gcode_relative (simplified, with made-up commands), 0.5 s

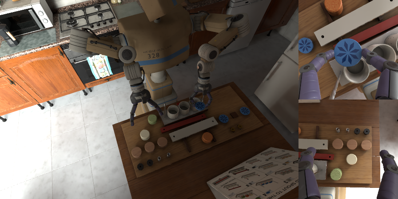R 488 -249 259, 54 0 -84, 0 -100 0, 126, tips 0 -74 146, 0 74 147. L 458 80 130, 37 -17 -92, -42 -91 0, 51, tips 0 34 146, 0 -34 146. Base. Camera 868 -324 963, -55 14 -82, 35 94 -7

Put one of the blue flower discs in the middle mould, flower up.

T1 G91 G1 X0.0 Y-0.7 Z-0.2
T2 G91 G1 X-43.0 Y-50.2 Z-3.7 A0.0 B-0.4 C-9.1 S36.2
